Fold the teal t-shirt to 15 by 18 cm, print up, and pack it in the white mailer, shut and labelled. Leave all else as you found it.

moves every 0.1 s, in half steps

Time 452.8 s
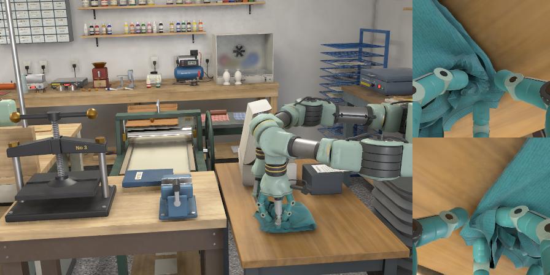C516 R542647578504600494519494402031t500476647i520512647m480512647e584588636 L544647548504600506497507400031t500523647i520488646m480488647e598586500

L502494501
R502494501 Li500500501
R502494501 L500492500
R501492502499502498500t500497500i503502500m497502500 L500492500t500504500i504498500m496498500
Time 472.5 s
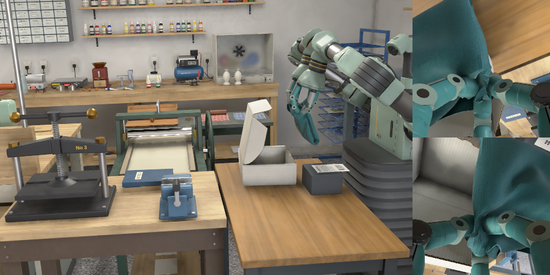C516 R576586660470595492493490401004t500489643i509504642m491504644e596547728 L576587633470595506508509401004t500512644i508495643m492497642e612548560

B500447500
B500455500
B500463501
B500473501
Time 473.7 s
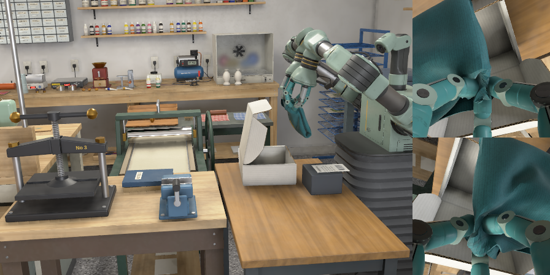C516 R574586680470595493493490401004t500489643i509504642m491504644e594547751 L574587653470595506508509401004t500512644i508495643m492497642e610548584

hold
hold
R502498499501498502500 L502498499501502502500
R500500500501496504500 L500500500499504502500
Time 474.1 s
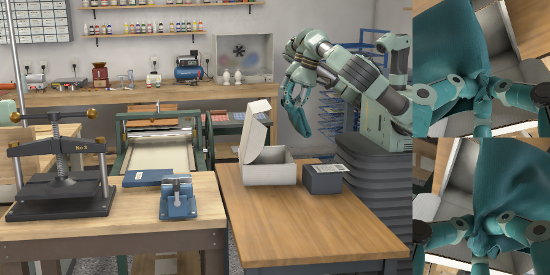C516 R574586679469595493494490401004t500489643i509504642m491504644e594547751 L574587653469595507508509401004t500512644i508495643m492497642e610548584

R499502502502494506500 L499502502497506505500
R498504501505492509500 L498504501497508509500
R496506501505488511500 L496506501495512512500
R496506499507486515500 L496508501494516514500
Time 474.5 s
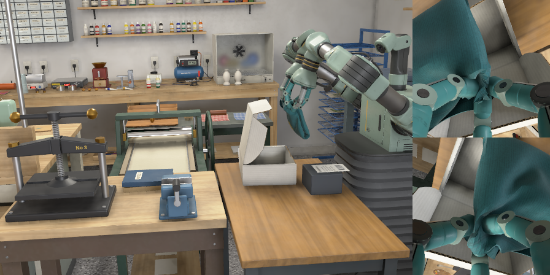C516 R573587679465593493500492400004t500489643i508504642m491504644e594547752 L573588653465593506502507400004t500512644i508495643m492497642e610548583

R494508500507482517500 L492508500493518517500
R492510500508482519500 L492510500491520519500
R492512500510480520500 L490512501492522521500
R490512501511478522500 L490512503492524521500t500480488
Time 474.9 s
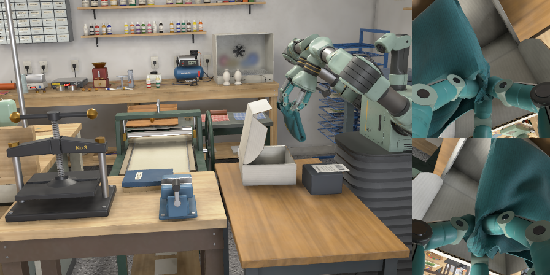C516 R571589679456589493511498401004t500489643i508504642m491503644e595547752 L571590653455589506489502401004t500512644i508495643m492497642e610549582

R490512501511476522500m525488481 L490512501492524521500
R490512501509476522500 L490512501490524524500
R490514501509478522500 L490514501490524524500
R490514503509478522500 L490514503490524524500
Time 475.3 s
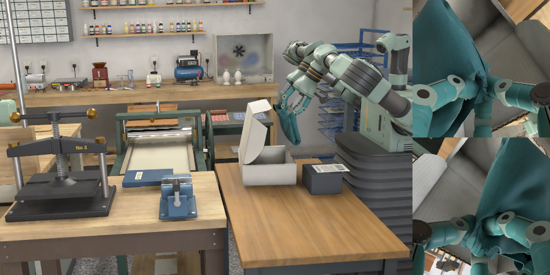C516 R569592679445583491525506403004t500489643i508504642m490503644e595548754 L569593653445583509475494403004t500512644i507495643m492498643e610550580

R490514503511478522500 L490512501492522521500
R490512503510478520500 L490512501491522519500
R492510500510480518500 L490510501493520519500
R492510500507482517500 L492510500493518517500
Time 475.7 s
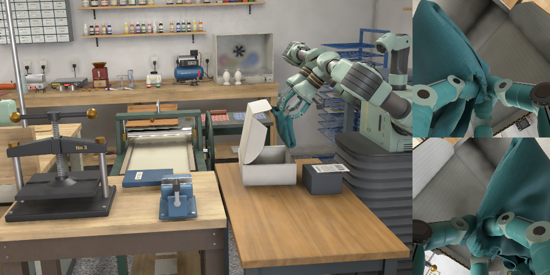C516 R566594680437577488536515408004t500489643i507504642m490503644e595549756 L566595654437577512464485408004t500512644i507494643m491498643e610553577

R494508500507486515500 L494508500494516514500
R496506501506488513500 L496506499495514512500
R499502502503492510500 L498502501497510509500
R499500502502494508500 L500502500498506507500
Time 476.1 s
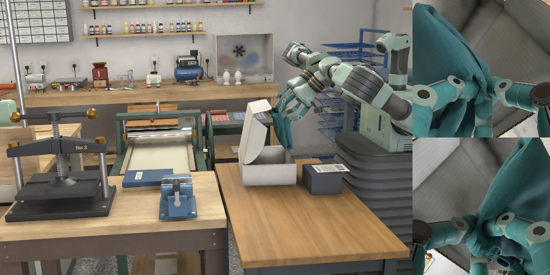C516 R565595679432572486541520411004t500489643i507505642m490503644e595549757 L565596654433572515459480411004t500512644i507494643m491498643e610555575

R501500502
hold
hold
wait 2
R500502500501498502500 L498502501498502501500
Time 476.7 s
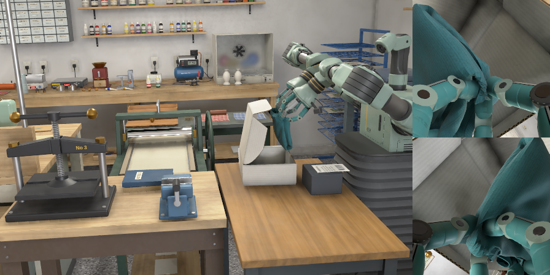C516 R565595680432572485541521411004t500489643i507505642m490503644e595550757 L565596654432572515458479412004t500512644i507494643m491498643e610555575

R496508499502496501500 L494508502499504502500
R488518502503494503500 L488518502497506503500
R482526501506492505500 L482526501495508506500
R478534503506490507500 L477534501493510506500
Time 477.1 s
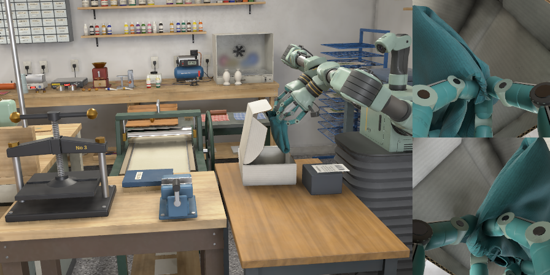C516 R562599680431571484544524413004t500489643i507505642m490503644e594552758 L562600654431571516455477414004t500512644i507494643m491498643e609557575

R473538502506488507500 L473538502492510509500
R473538502506488507500 L473538502492510509500
R471536502506490507500 L473536502494512508500
R473534502507490508500 L473534502494510508500
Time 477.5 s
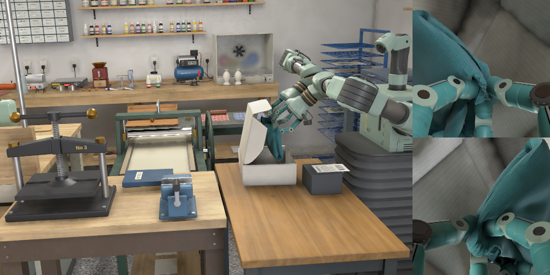C516 R557606680429569482549529418004t500489643i507505642m490503644e591557759 L557607654429568518451471418004t500512644i507494643m491498643e606562574

R471530502507490508500 L471530500494510508500
R471528502506490507500 L469528501494510508500e490524501
R470528503506492507500 L469528501493510506500
R467528502506492507500 L469526501493508506500
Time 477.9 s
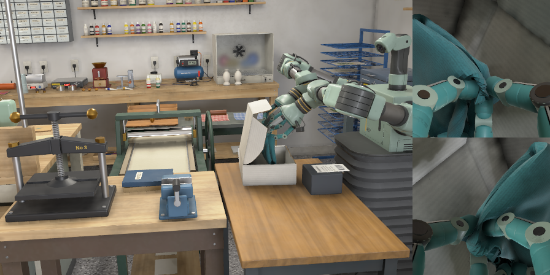C516 R551611680428566481552534422004t500489643i507505642m490503644e589561760 L551612654428566519448466422004t500512644i506494642m491498643e605566574

R469526501504492507500 L468526499494508508500
R471522500504492507500 L473524500496508507500
R475522501504492507500e494520508 L475522499495508506500
R480518502506492507500 L479518500495508506500
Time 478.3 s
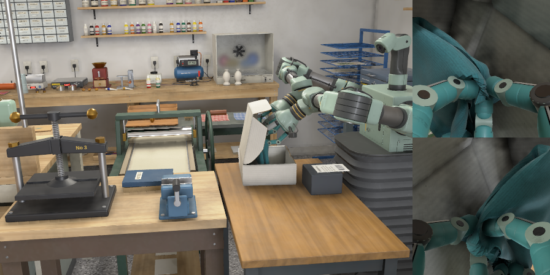C516 R546616680426564479554538425004t500489643i507505642m490502644e588566761 L546617654426564521446462425004t500512644i506494642m491498643e603571573

R482518501506492505500 L481516499495508506500
R484516501506494505500 L484516501495506506500
R484516501505494503500 L484516501495506504500
R484514501503494503500 L485516500495506504500
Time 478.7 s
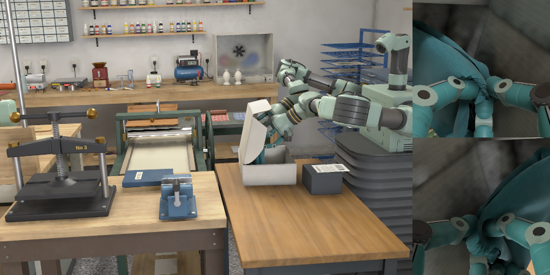C516 R543619680425563478556542429004t500489643i506505642m490502644e587568761 L542620654426563522444458429004t500512644i506494642m491498643e602574573

R486514502503494503500 L485514500497506503500
R488512502503494503500m526489480 L487512500497506503500
R492510500503496503500 L490510501497504503500
R494506500503496503500 L494506500497504503500
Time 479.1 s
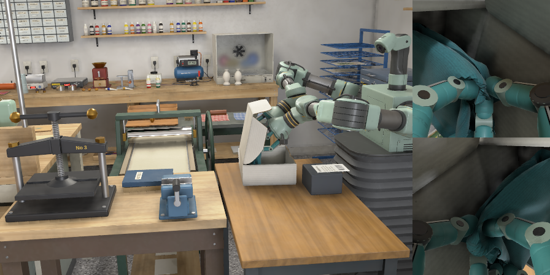C516 R540622680425562477558544431004t500489643i506505642m490502644e586570762 L540623654425562523442456432004t500512644i506494642m491498643e602576573

R496504499 L498504501
L500500500
hold
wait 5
R504500501 L502500499
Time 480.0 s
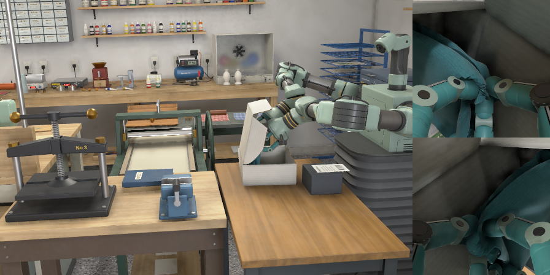C516 R539622680425562477558545432004t500489643i506505642m490502644e586571762 L539623654425562523442455432004t500512644i506494642m491498643e601577573

R504502501 L504502501
R507504502 L506504500
R507506502502500499500 L508506500
R509506502 L508506500499500498500
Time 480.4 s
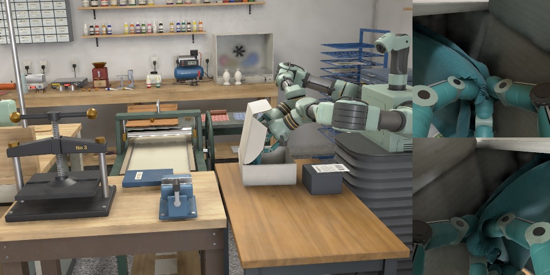C516 R540623680425562477558545432004t500489643i506505642m490502644e586572762 L540624654425562523442455432004t500512644i506494642m491498643e601577573

R508506500501500498500 L508508500
R512506498 L510506499
R515504500501498498500 L515504500499502498500
R519502501501498498500 L519502501499502496500e503496495
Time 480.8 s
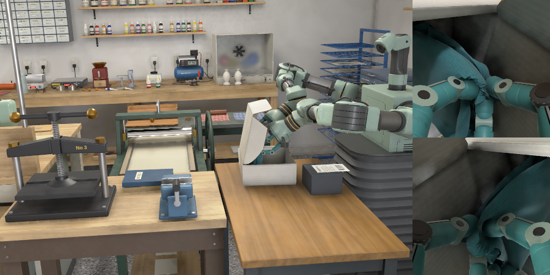C516 R542625680426563477559545433004t500489643i506505642m490502644e586572762 L541626654426563523441456433004t500512644i506494642m491498643e601578573

R521500502501498496500 L521500500499502496500e503492497
R523500501501498496500 L523500499497504497500
R525500501503496495500 L525500501496504495500
R525502499503496495500 L525500499496504495500
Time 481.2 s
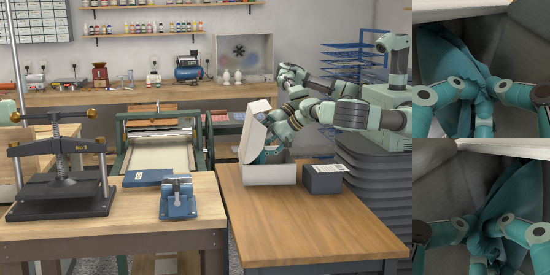C516 R546625680428566477561544434004t500489643i506505642m490502644e586571762 L545626654428565524439456434004t500512644i506494642m491498643e602576572

R523502499502496493500 L525502499498502494500
R523502499502496493500 L523502499498504494500
R523502499502496493500 L523502501498504494500
R523502499e502494499 L521502502498504494500
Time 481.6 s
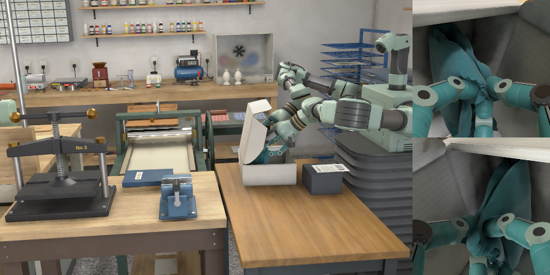C516 R549626680431569476564542436004t500489643i506505642m490502644e586571763 L549627654431568524436458436004t500512644i506494642m491498643e603576572

R521502500501498496500 L521504500498502494500
R521504500502498493500 L521504500498502494500
R521504500502496493500 L521504500498504494500
R519504501502496493500 L519504501498504494500
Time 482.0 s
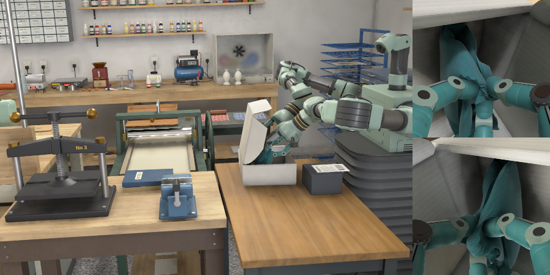C516 R553628680434571476567540438004t500489643i506505642m490502644e587570762 L552628654434571525433459437004t500512644i506494642m491498643e603576571

R516506499502496493500 L516506499498504492500
R513506500502496493500 L515508500498504492500
R513508500502496491500 L512508498498504492500
R511508501502496491500 L512510498497504490500
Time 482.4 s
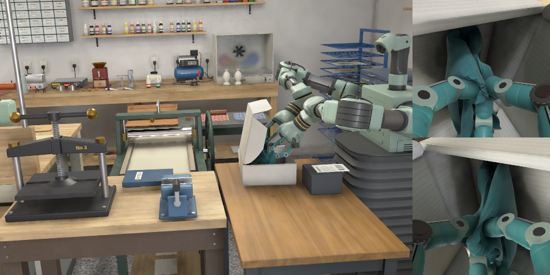C516 R555629680438574475570538440004t500489643i506505642m490502644e587570763 L554630654438574526430462439004t500512644i506494642m491498643e604576571

R511510501503496491500 L511510501495504491500
R508512500503496491500 L511510501495504491500
R508512500503496491500 L509510502495504491500
R508508500 L506508500498502492500
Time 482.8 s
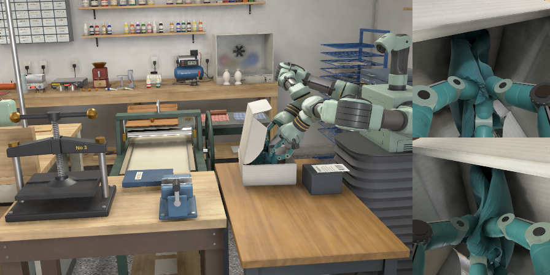C516 R556632680443578475574535442004t500489643i506505642m490502644e587572763 L556632654442578525427464442004t500512644i506494642m491498643e603576571

R506504500501498496500 L506506500498502494500
hold
hold
R502498501 L502498499
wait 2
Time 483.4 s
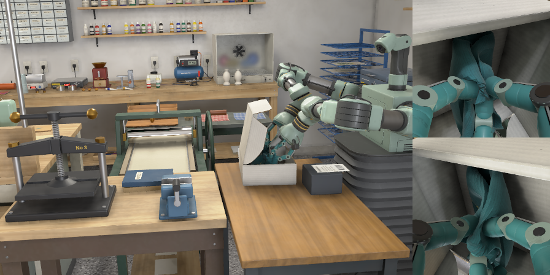C516 R556632680444579475574534442004t500489643i506505642m490502644e587572764 L556633654444579525426466442004t500512644i506494643m491498643e603576571

R500498500 L500498500
R498500501502500501500 L498500501501500502500e499498502
R494502500503500503500 L494502500499502502500
R490504501502500506500 L490504501499502504500
R487506500502498506500 L485504500497502505500
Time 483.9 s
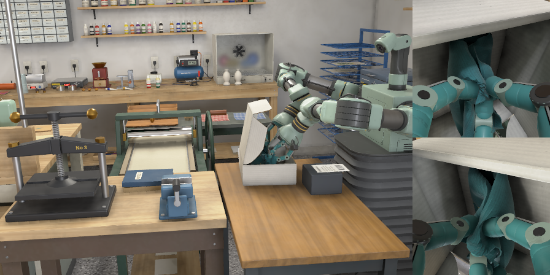C516 R555633680443579476574536443004t500489643i506505642m490502644e586572763 L555634654443578525426464443004t500512644i506494642m491498643e603576571

R485506500502498506500 L485506500498502507500
R484504501502498506500 L485504500498502507500
R484504501502498506500 L485504500500502506500
R485504500502498508500 L485502500500502506500
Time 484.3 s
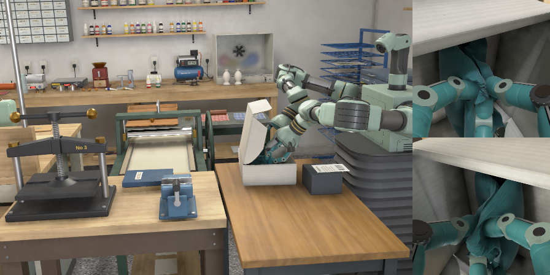C516 R552634680441577476573539444004t500489643i506505642m490502644e586574763 L552635654441577525427461444004t500512644i506494642m491498643e602577572

R485504500 L484502501500502506500
R485502500500498508500 L484504501498502507500
R484502501500498508500 L484504501498502509500
R484502501500498508500 L484504503498502509500
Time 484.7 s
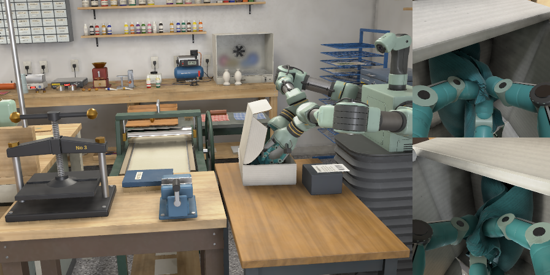C516 R549635680438574475572542445004t500489643i506505642m490502644e585575763 L549636654438574525428458445004t500512644i506494642m491498643e602579572

R484502501502500508500 L484502501
R485502500502500508500 L485500500500500506500
R487502500 L487500500500500506500
R490500501499498504500 L492500500
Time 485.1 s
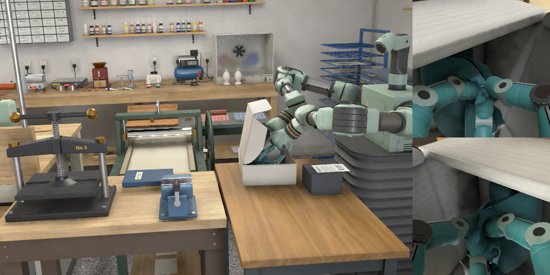C516 R546636680435572476570546446004t500489643i506505642m490502644e585576762 L546637654435572525429455446004t500512644i506494642m491498643e601580572

R494498500499498504500e500500500 L494500500499502504500
hold
R500498500501500502500 L500498500
hold
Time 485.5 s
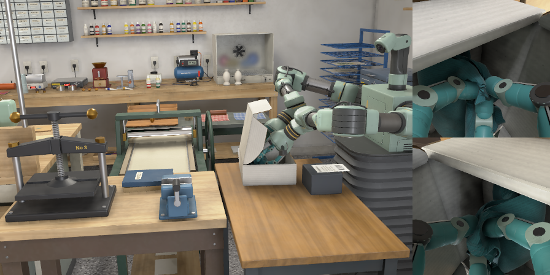C516 R545636680434571475570547446004t500489643i506505642m489502644e585576762 L545637654434571525429454446004t500512644i506494642m491498643e601581572

hold
hold
R501496502
R498496501 L498496501
R496496501501500502500 L496496501499500502500
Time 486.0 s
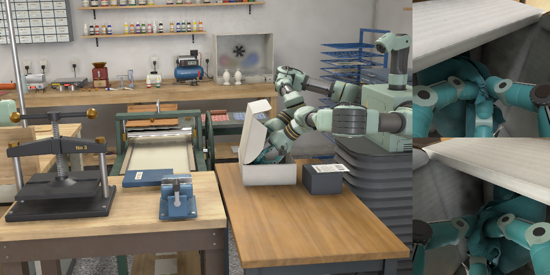C516 R544636680434571476570547446004t500489643i506505642m489502644e585576762 L544637654434571525429454446004t500512644i506494642m491498643e601581572

R494496500 L492496500
R490498501499500504500 L490498501499498504500
R488496502 L487498500
R486496502499500504500 L485496500501500504500
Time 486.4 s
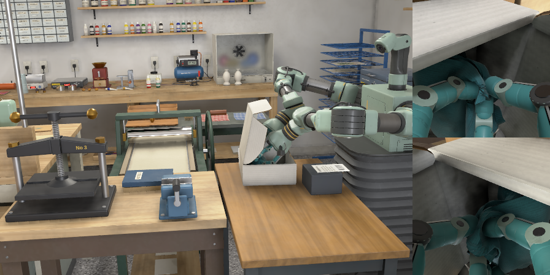C516 R542636680432569475569548446004t500489643i506505642m489502644e585576762 L542637654433570525431452446004t500512644i506494642m491498643e600581573

R485496500 L485496500501500504500
R484496501499500504500 L485496500501500504500
R485496500 L486496502499500504500
R488496502499500504500 L486496502499500504500e496498507
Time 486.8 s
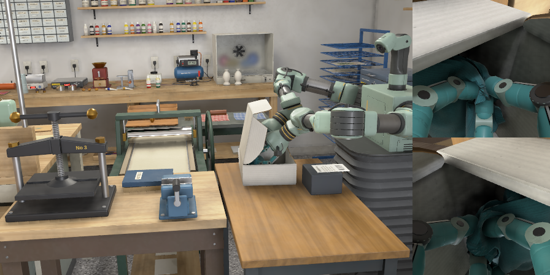C516 R539636680431568475568549446004t500489643i506505642m489502644e585577762 L539637654431568525432451446004t500512644i506494642m491498643e600583573

R490496501 L488496502
R492496500
R494496500501500502500 L496496501501500502500
hold
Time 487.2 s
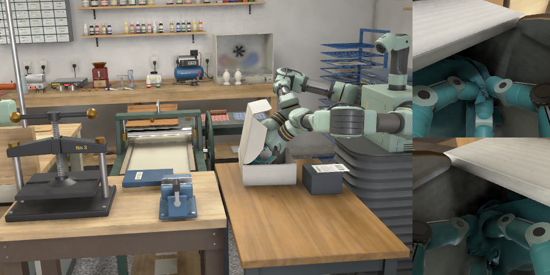C516 R537635680430567475568550446004t500489643i506505642m489502644e585578762 L537636654430567525432450446004t500512644i506494642m491498643e600582574

hold
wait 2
R506496500 L504496499
R508494500499500498500 L508494500499500498500
R513492500501500496500 L512490498499500496500
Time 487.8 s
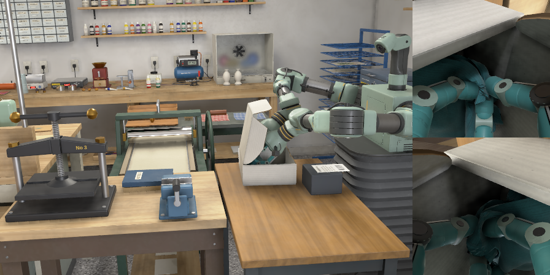C516 R538635680430567475568550446004t500489643i506505642m489502644e585578762 L537636654430567525432450446004t500512644i506494642m491498643e600582574

R516488499500500492500 L516488499498500492500
R521486500501498489500 L521486500499502490500
R523484499501498489500 L523486499498502488500
R525486501500498487500 L525486499498502488500
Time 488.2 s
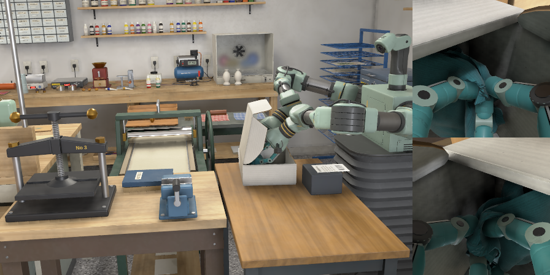C516 R540634680434571475571546446004t500489643i506505642m489502644e585576763 L540635654434571525430453446004t500512644i506494642m491498643e601579574

R525486499500498487500 L525486499498502486500
R525488499500498485500 L525488501498502486500
R523490499502498487500 L523490501498502486500
R523494501502500487500e502490499 L523492499498502488500
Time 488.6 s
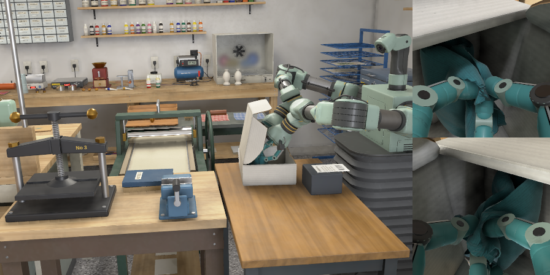C516 R545632680440576475575541447004t500489643i506505642m489502644e586574763 L544633654440576525425459448004t500512644i506494642m491498643e601576574

R523496501502500487500e502490499 L523496499498500488500
R523498499500498487500e502492499 L525498499498500488500
R523498499500498487500 L525498499498502486500
R523498499502498485500 L523498499498502486500
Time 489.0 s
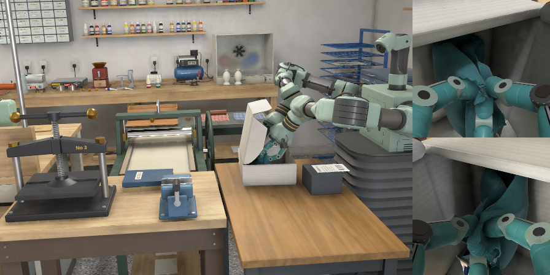C516 R548632680447581475578535448004t500489643i506505642m489502644e587572763 L548633654446581524422464448004t500512644i506494643m491498643e602575574

R525498499502498485500 L523498499498502486500
R523498499502498485500 L523500501498502486500
R523500499502498485500 L523498501498502486500
R521500500502498485500i479486484 L521500500497502484500
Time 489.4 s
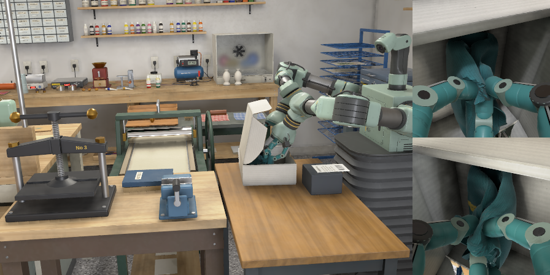C516 R552632680454585475581529449004t500489643i506505642m490502644e587571763 L552633654454585524419470450004t500512644i506494643m491498643e602573574

R519500501502498485500 L519500501497502484500
R519502501502498487500 L516502499498502486500
R517504501502498485500i479486483 L517502501500502485500
R518506499502500485500 L516506499499502484500
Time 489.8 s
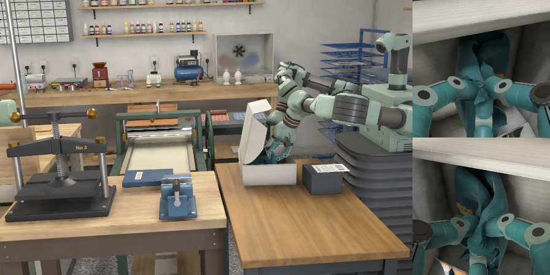C516 R555633680462589476584522450004t500489643i506505642m489502644e587571763 L555634654462589524416477451004t500512644i506494643m491498643e602573574

R516508499501500483500 L517508501499502484500
R516508499502498485500 L516510499497502484500
R515510500502498485500 L515510500497502484500
R513510500500498485500 L513510500498500486500
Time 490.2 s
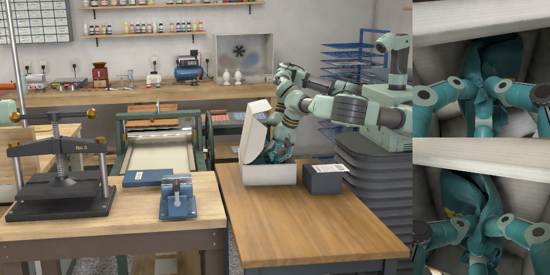C516 R558635680471593477586515451004t500489643i506505642m489502644e586572763 L558636654471593523414485452004t500512644i506494643m491498643e601573575

R511508501500498487500 L513508500498500488500
R508506500501498489500 L510506499499500490500e496500507
R508504500 L508504500
Lm524511482
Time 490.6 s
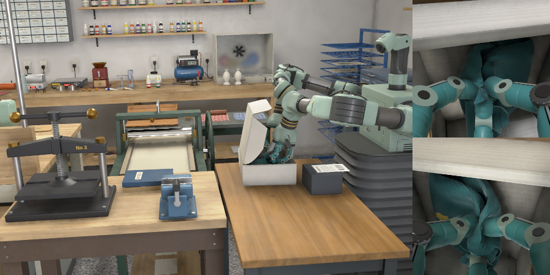C516 R560637680478595477587509452004t500489643i506505642m489502644e586573762 L559638654477595523413490452004t500512644i506494643m491498643e601573576

hold
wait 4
R500496500
hold
hold
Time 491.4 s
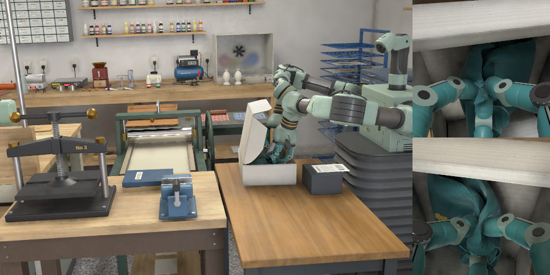C516 R560637680478595477587509452004t500489643i506505642m489502644e586573762 L560638654477595523413491452004t500512644i506494643m491498643e601573576

hold
R504496501 L504496499499502498500
R506494500 L506494498
R511490501499500498500 L508488500
R515486500 L512486498499500498500
